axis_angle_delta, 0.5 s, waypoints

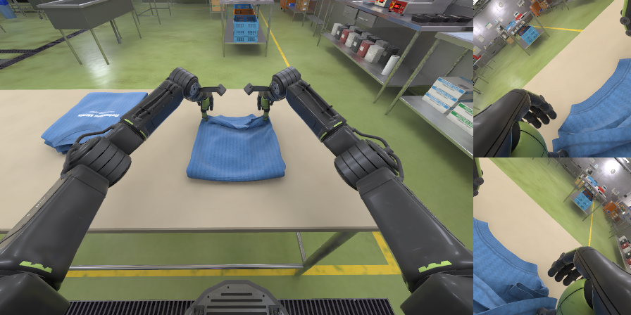R 728 -106 855, 12 2 -99, 98 15 13, 48, tips 15 15 124, 21 78 125, 4 79 125, -13 79 122, -28 81 109. L 728 115 853, 13 -1 -99, -98 15 -13, 48, tips 15 -15 124, 21 -79 125, 4 -78 125, -12 -79 122, -28 -81 109. Base. Head 0 47. Camera 104 0 1262, 68 0 -73, 0 -100 0

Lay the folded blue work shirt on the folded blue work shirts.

right position: 0.9 0.8 2.8; rotation: 0.09 -0.84 0.53 4.2; gripper: 6.3; thumb: 0.0 -0.7 0.0; index: 0.0 0.7 0.0; middle: 0.0 0.7 0.0; ring: 0.0 0.7 0.0; little: 0.1 0.5 0.0
left position: 0.9 -1.0 2.7; rotation: -0.14 -0.74 -0.65 3.9; gripper: 6.3; thumb: 0.0 0.7 0.0; index: 0.0 -0.7 0.0; middle: 0.0 -0.7 0.0; ring: 0.0 -0.8 0.0; little: 0.1 -0.5 0.0
base: 0.0 0.0 0.0
